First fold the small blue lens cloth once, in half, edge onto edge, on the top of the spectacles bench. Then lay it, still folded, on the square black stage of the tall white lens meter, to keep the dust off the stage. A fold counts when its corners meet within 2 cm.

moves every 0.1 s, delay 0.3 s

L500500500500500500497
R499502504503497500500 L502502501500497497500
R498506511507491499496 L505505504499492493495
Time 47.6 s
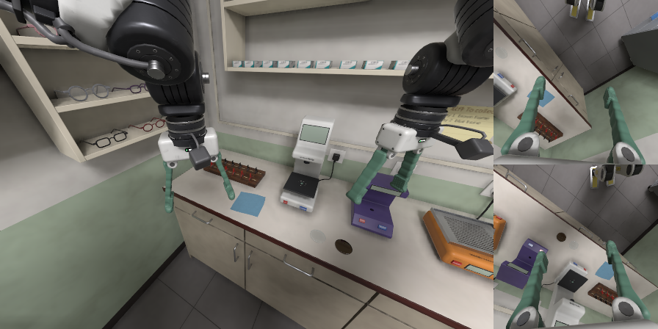C533 R579573324500600500404500471124e634482275 L475576319500600500404500471124e429477259

R497509516511487499500 L506508505499488490500
R496510518512486499500 L507509506499487488496
R496510518513486499500 L508509506499487488500
R496510518513486499496 L509508506499487488497
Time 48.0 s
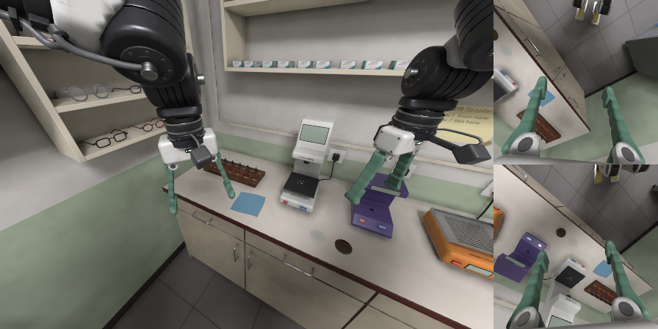C533 R578575327501600507407503463120e634483275 L476577320507600500407506464118e425479261

R496510518513486499500 L509508506499486488500
R497510518513486499500 L508508506499486488496
R496510518513486499500 L507508506499487488500
R496510518513486499496 L508508506499487488497
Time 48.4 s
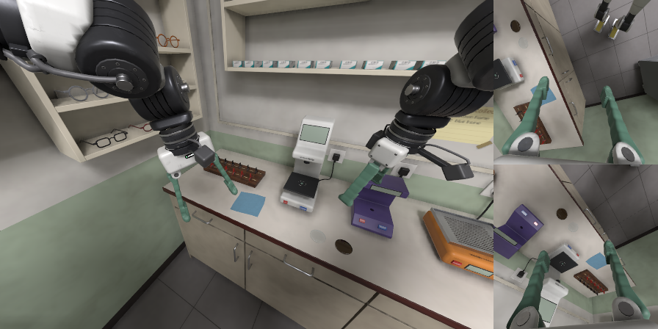C533 R577579334499597525417513446116e637486276 L480581323523597501418520446111e412487265

R496510517513486499500 L508509506499487488500
R496509517512486499500 L508508506500487487497
R496509518513486499500 L508508506500486487500
R496509518513486499496 L508508507499486488496
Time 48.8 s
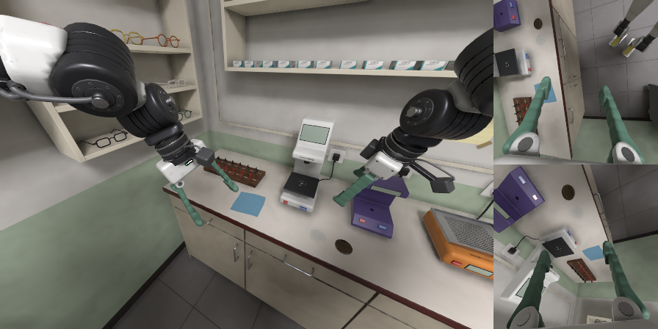C533 R575584342493591542430525433112e642491277 L483585325539592506435532431104e400496268

R496510517513486499500 L508508507499487488500
R496510517513486498500 L508508507499487488497
R496510517513486499500 L507508506499487488500
R495509517513486499496 L506508506499487488497
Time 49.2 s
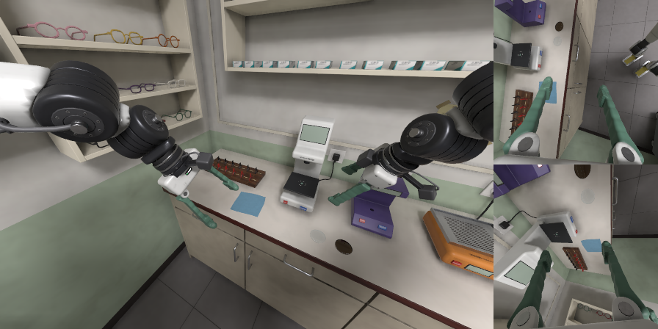C533 R573588350484582555446539426108e649502278 L487588328553584515457541419097e389507269

R496509517513486499500 L506508506499487488500
R496509517513486499500 L507508507500486488496
R495509517512485499500 L507509507500486488500
R494510516512485499496 L506509506499487488497
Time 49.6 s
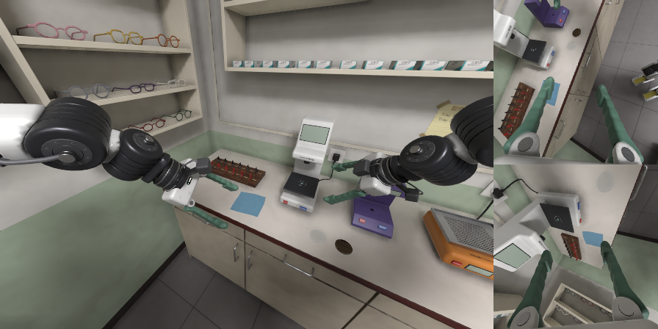C533 R571592358472570566464556425104e660526277 L490592331564573526484545412091e379521268

R493509516513486499500 L505508506499487488500e489524498
R493509515514486499500e502562483 L505508506499487488496
R492509514513486499500e499550485 L506509506500487488500
R492509513513486499496e497539487 L505509506500487488497
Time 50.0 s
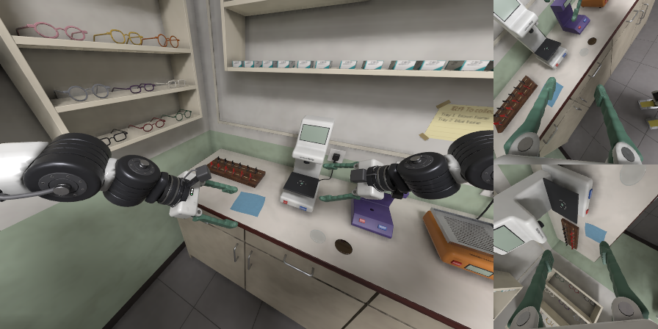C533 R569596364459560569479567429100e664546273 L492595334568563537507545411084e375529268

R490510514512486498500e497524495 L503512506499487488500
R488512515510487496500e497506506 L504510506498487489495
R489511514507490495500e495500513 L504509505498490493500
R492509510503494495500e494504513 L503507504499495496500
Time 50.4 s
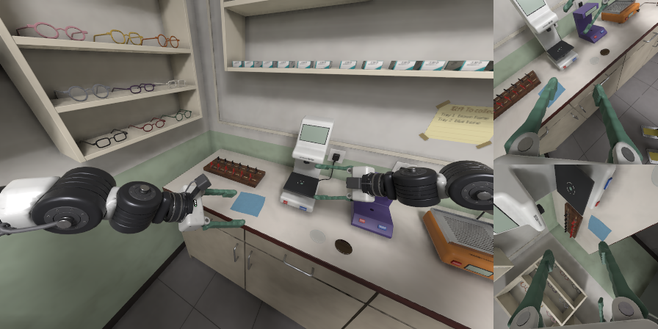C533 R565601371445547569496581442096e664569267 L494599337570550552535540415077e372544267

R493507507500497495500 L502506503499498498500
R493507506499498494497 L501506502499498499500
R493507506499498494500 L502506502499498499500
R494508507499498494500e486520516 L502506503499498499500
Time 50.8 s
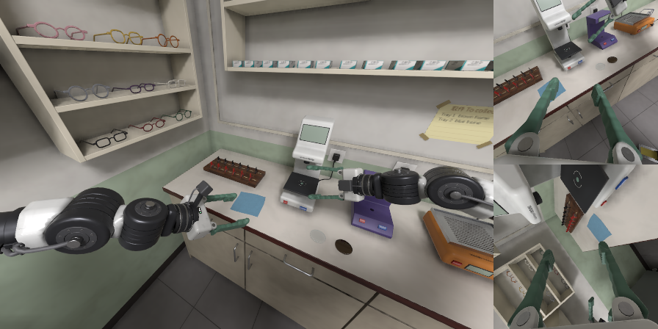C533 R561605376441547565508584447096e661571273 L496603339568546557545535418072e373550268

R492509508499498493495e482524519 L502506503499497499496
R486512510498497491500e474528528 L502509504498496499500
R482515512498496488500e466529535 L503511504497496498500
R478518514498495486500e458528540 L503514506496495498495
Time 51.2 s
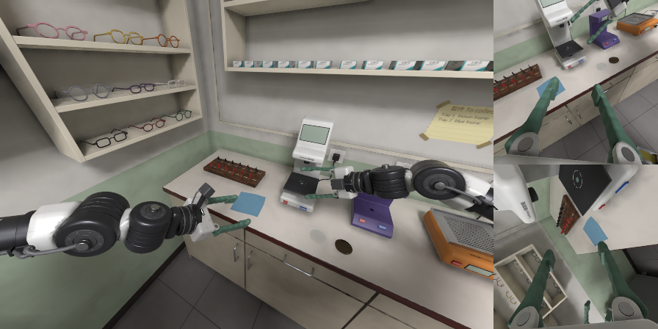C533 R558608378443553563516583446091e658576277 L496605340567546558548533419072e374551269

R475520516498494484500e454519544 L503516507496494497500
R472521517497494482495 L503518507496494497496
R471521517497494482500e455494546 L503519506496493497500
R471521516498494482497e459483542 L502518506496493497495
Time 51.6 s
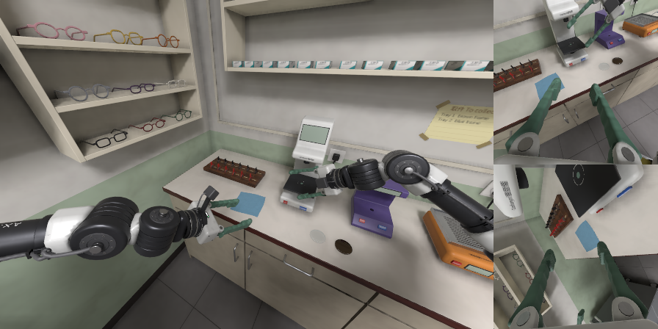C533 R550615384449563558534577446091e644588291 L498610342564547561555528421063e376555271

R472522516498494482500e460477539 L502519506496493497500
R472522516498494482500e457474538 L502518506496493497496
R472522516497494482500e454473535 L502519506496493497500
R472522517498494482495e450473531 L502518506496494497495
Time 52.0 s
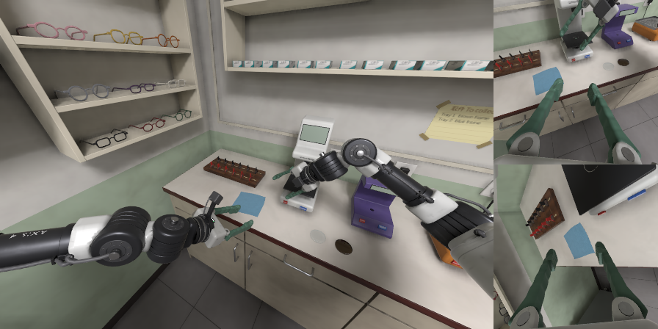C533 R536625392464578551561561449083e621585313 L499619345560548564564519426054e381563273

R472521517498494482500e446472527 L502518506496494498500
R472522516498493482497e440471524 L502519506496493498496
R472521516498493482500e435474519 L502519506496493497500
R474520515498494483500e432479512 L502517506496493497495
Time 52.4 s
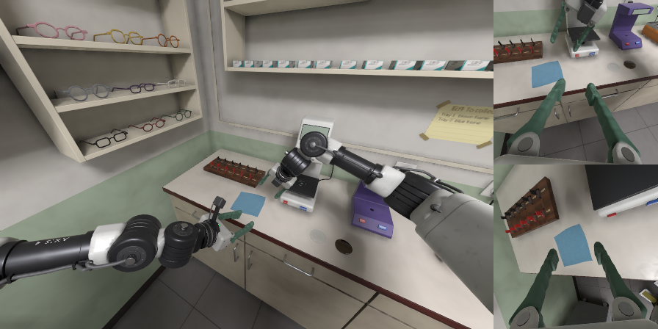C533 R524635399482587545579541454078e600573327 L500627348556550566572512431045e384569274

R475519513498495485500e432482506 L501515506497494497500
R478517512498495487495e434485500 L502514504497495498496
R482514509499496489500e442490496 L501513503497496499500
R486510507500497492500e451495494 L501508503498497499500
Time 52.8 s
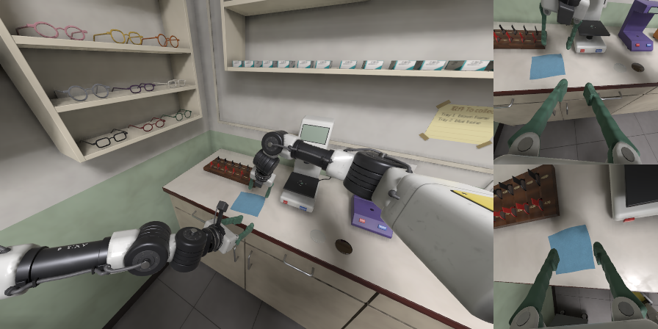C533 R515642405498591542589520460075e579565332 L501634350551551569578506437036e388573275

R488510506499498494500 L501508502498497499500
R488510506499498494500 L501506502499497499500
R490508504500498495500 L501505502499498499500
hold
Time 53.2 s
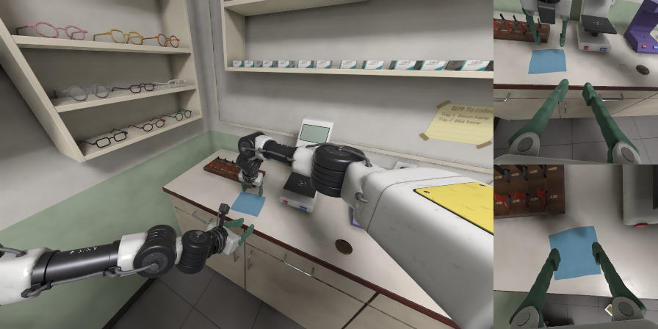C533 R508647409510591540593506465070e554560331 L501638352549553569581502442032e390577275

L500501500
hold
hold
hold
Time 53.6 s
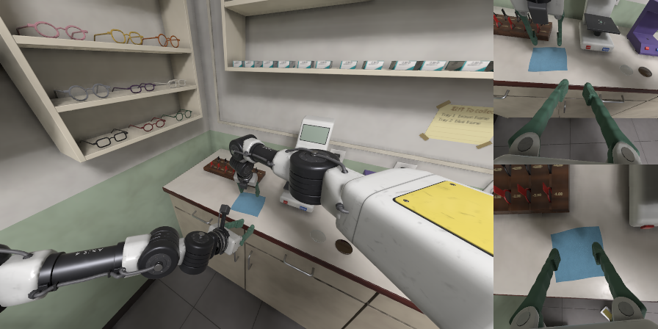C533 R505649411514591540594500467070e539561326 L501640352548553570583500444032e392579275

hold
hold
R500501500
hold
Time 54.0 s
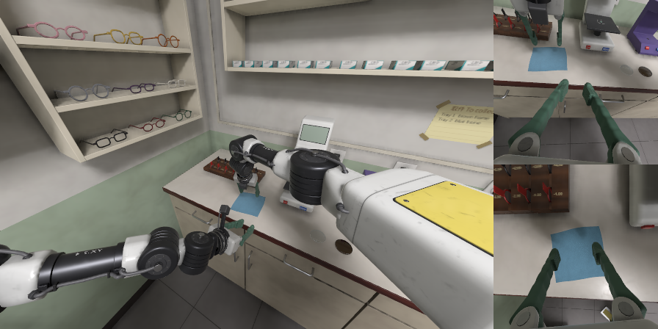C533 R505649411514591540594501467070e539561326 L501640352548553570583500444032e392579275

hold
R500500500500500499500
R500501500
R499514499
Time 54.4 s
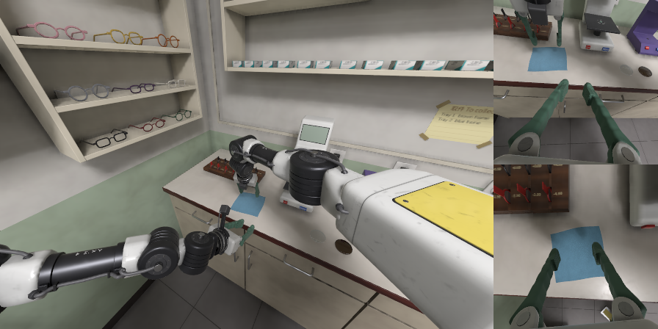C533 R505650411514591540594501467070e539561326 L501640352548553570583500444032e391579275

R499528499
R499532500
R498525501
R498519500
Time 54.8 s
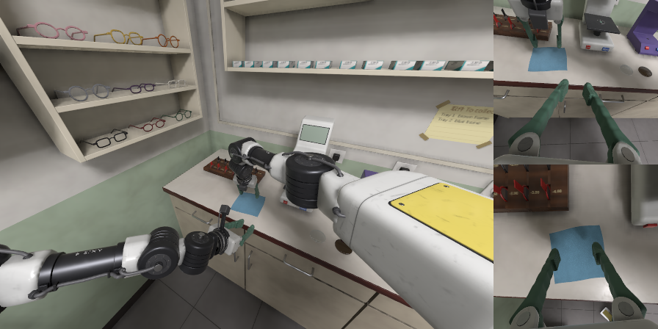C533 R505654410514591540594500467070e537562325 L501640352548553570583500444032e391579275

R500515500e500509498
R500509501e506505502
R501504501
hold
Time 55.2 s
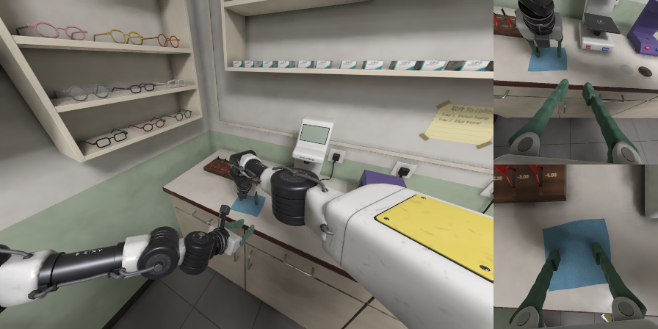C533 R504664410514590540594500467070e528569319 L501640352548553570583500444032e392579275

hold
R502501501501501501500
R508503496500502500500e525500511
R513504492499502500500e529499513
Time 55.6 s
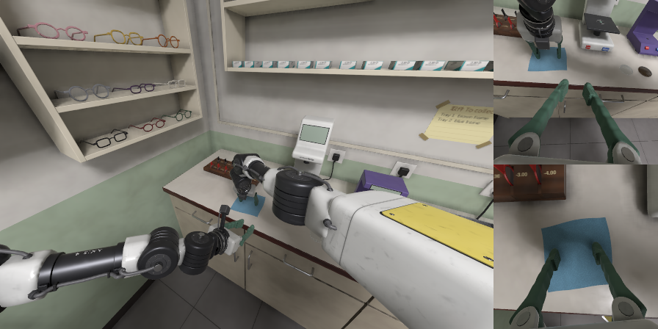C533 R504664411514590540594500467070e530570320 L501640352548553570583500444032e391579275

R513504489499502500500
R514504489499503500500
R519504486499504500500
R525504482499505500500
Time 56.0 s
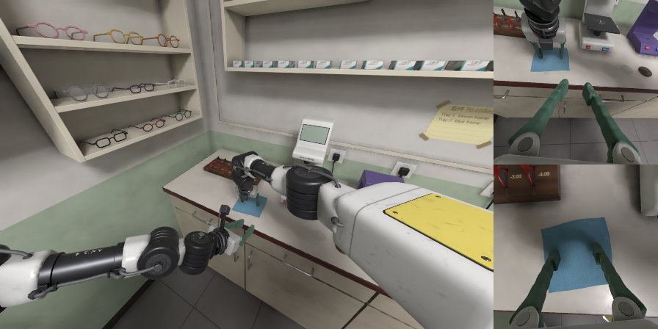C533 R507664409515590540594500465070e538570324 L501640352548553570583500444032e391579275

R530504479499505500500
R530504478499506500500
R530504479499506500500
R529504479499506500500
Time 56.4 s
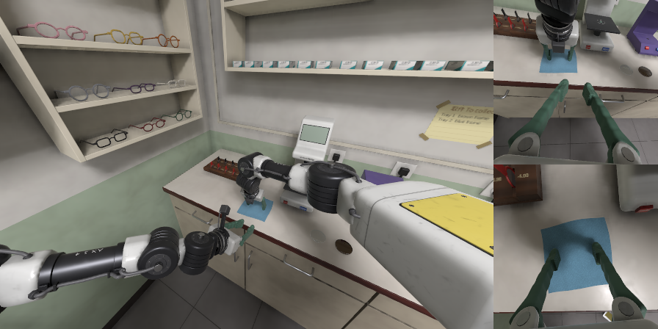C533 R517664401518590539591500458070e557571329 L501640352548553570583500444032e391579275

R529504479499506500500e531498502
R529504479499506500500e527490503
R530504479499506500500e526486503
R529502479499506500495e525485502 L501501502
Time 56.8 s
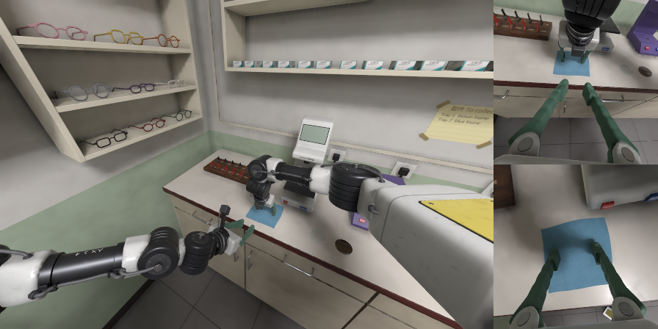C533 R527664394521590538588500452070e568572330 L501640352548553570583500444032e392579275

R521493484499505500500e519480502 L504503509
R512482493499503500490e509475503 L509507517
R502476505499501500490e497470504 L514510526
R494477516499501500482e485469504 L519513532
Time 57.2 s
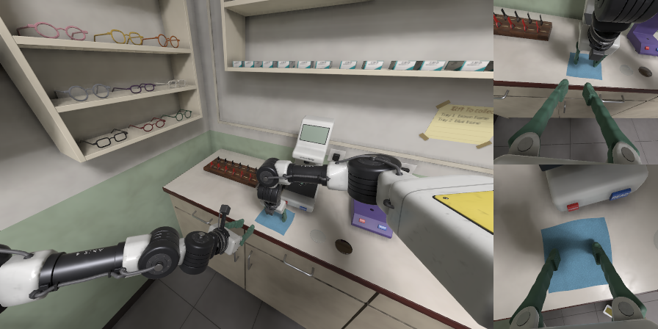C533 R539664385524590536583500445066e581565332 L502641354548553570583500443032e393579276

R488482529e471472503 L522515539
R485487537499500500484e464483501 L523516543
R485490536 L521514540
R488492529 L518512532
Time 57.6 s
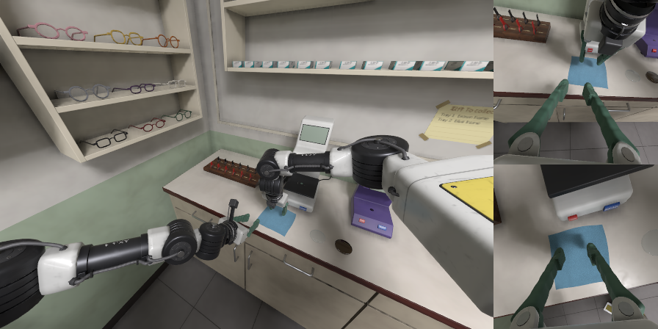C533 R537654391524591535582500443042e575553334 L510646367548553570582500443032e405582280

R494495516 L510506518
R498498505 L503501506
hold
hold
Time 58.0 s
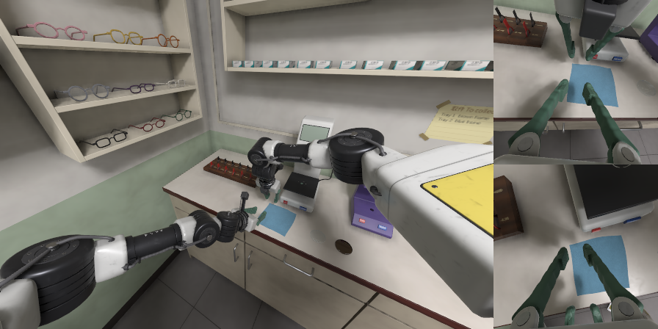C533 R532651403524591534583500444032e564552333 L517651380548553569582500443032e419584283

R499516502 L501513506500499500500
R498530504500499500500 L502525510500498500500
R499532503 L502528509
R500524503501499500500 L501522507
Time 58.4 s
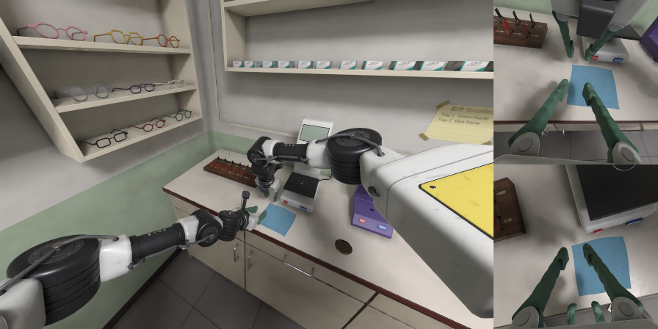C533 R532651404524591535583500444032e563552333 L517652381548553570583500444032e421584283

R499518500 L500517503
R500513499501499500492 L500513500500499500492
R502507499 L502508498
R504506499500500500484 L503507497500500501485
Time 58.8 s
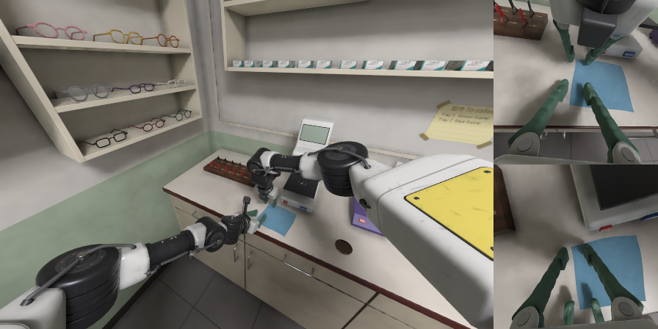C533 R532664404523591535583500445032e559561331 L517663384547553571583500445032e430590281

R505506498 L503507498
R503505498499500501489 L501507499499500501492
R504505498 L503507498
R503504498 L502506498500500501495
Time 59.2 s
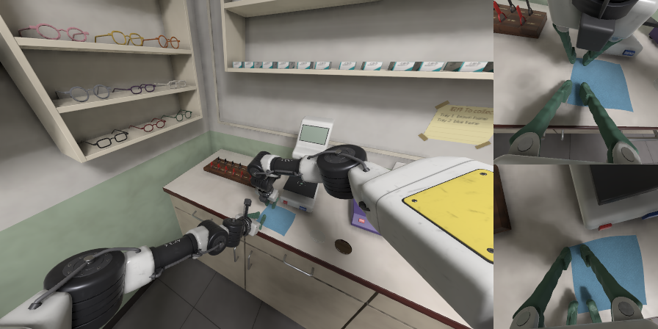C533 R533665405524590536584500445016e559562332 L519664384547552571584500445016e431591282

R504504498500500500495 L502506497
R505504498 L502506497
hold
L501506498499500501500
